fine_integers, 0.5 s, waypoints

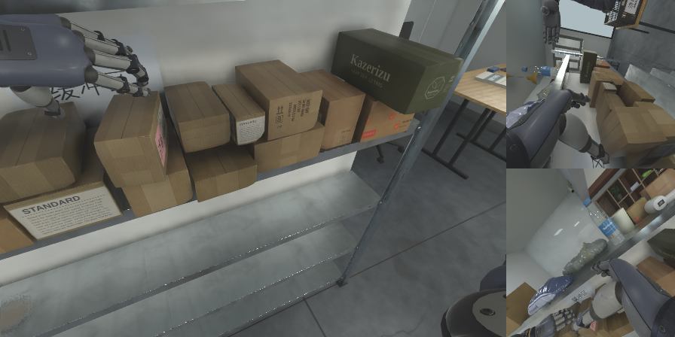R 348 -293 1586, 44 89 -11, 90 -43 11, 96, tips 15 -12 123, 21 106 124, 4 106 125, -13 107 122, -28 104 102. L 499 31 1417, 65 -23 -72, 14 97 -18, 96, tips 15 12 123, 21 -106 124, 4 -106 125, -13 -107 122, -28 -104 102. Head -23 42. Camera 127 -33 1573, 68 -30 -67, -40 -92 0
34804,-29312,158647,-16055,-11207,-15392,9600,1493,-1193,12310,2112,10562,12425,394,10616,12531,-1256,10666,12164,-2815,10434,10224,49915,3136,141726,805,23972,-2859,9600,1505,1197,12309,2110,-10565,12424,397,-10619,12530,-1255,-10691,12154,-2809,-10441,10219,-4088,7283

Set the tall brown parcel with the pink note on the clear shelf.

34763,-29305,158662,-16050,-11212,-15393,9600,1493,-1192,12310,2113,10562,12425,394,10616,12531,-1256,10666,12164,-2815,10434,10224,50934,2803,139486,2298,23337,-990,9600,1503,1195,12310,2112,-10562,12425,397,-10616,12531,-1257,-10692,12153,-2810,-10440,10220,-4088,7283
